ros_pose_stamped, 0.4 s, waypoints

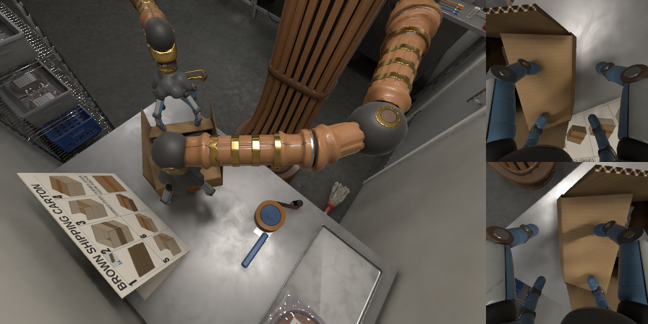R 568 -239 1021, 13 15 -98, 99 3 14, 148, tips 0 -84 179, 82 -2 179, -1 83 179, -85 0 179. L 748 -46 1022, -14 -15 -98, -5 99 -14, 148, tips 0 85 179, 82 2 179, -3 -82 179, -84 0 179. Base. Camera 904 208 1700, -41 -18 -89, -56 82 9
right_pose: {position: {x: 0.5679, y: -0.2387, z: 1.0208}, orientation: {x: -0.688, y: -0.718, z: -0.101, w: 0.005}}
right_gripper: {position: 0.1475}
right_thumb: {thumb_x: 0.0000, thumb_y: -0.0844, thumb_z: 0.1790}
right_index: {index_x: 0.0819, index_y: -0.0023, index_z: 0.1788}
right_middle: {middle_x: -0.0015, middle_y: 0.0827, middle_z: 0.1788}
right_ring: {ring_x: -0.0848, ring_y: -0.0001, ring_z: 0.1788}
left_pose: {position: {x: 0.7478, y: -0.0460, z: 1.0217}, orientation: {x: 0.022, y: -0.995, z: 0.074, w: 0.070}}
left_gripper: {position: 0.1476}
left_thumb: {thumb_x: 0.0000, thumb_y: 0.0850, thumb_z: 0.1792}
left_index: {index_x: 0.0822, index_y: 0.0015, index_z: 0.1791}
left_middle: {middle_x: -0.0026, middle_y: -0.0822, middle_z: 0.1786}
left_ring: {ring_x: -0.0843, ring_y: -0.0002, ring_z: 0.1788}
base: {forward: 0.0000, left: 0.0000, turn_left: 0.000}

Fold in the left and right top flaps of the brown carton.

right_pose: {position: {x: 0.5837, y: -0.2212, z: 0.9678}, orientation: {x: -0.688, y: -0.718, z: -0.104, w: 0.003}}
right_gripper: {position: 0.1506}
right_thumb: {thumb_x: 0.0000, thumb_y: -0.0845, thumb_z: 0.1790}
right_index: {index_x: 0.0871, index_y: 0.0021, index_z: 0.1788}
right_middle: {middle_x: 0.0013, middle_y: 0.0857, middle_z: 0.1788}
right_ring: {ring_x: -0.0850, ring_y: -0.0001, ring_z: 0.1787}
left_pose: {position: {x: 0.7318, y: -0.0648, z: 0.9672}, orientation: {x: 0.019, y: -0.995, z: 0.074, w: 0.072}}
left_gripper: {position: 0.1526}
left_index: {index_x: 0.0856, index_y: -0.0009, index_z: 0.1790}
left_middle: {middle_x: 0.0030, middle_y: -0.0868, middle_z: 0.1789}
left_ring: {ring_x: -0.0848, ring_y: -0.0002, ring_z: 0.1796}
base: {forward: -0.0001, left: -0.0001, turn_left: 0.000}
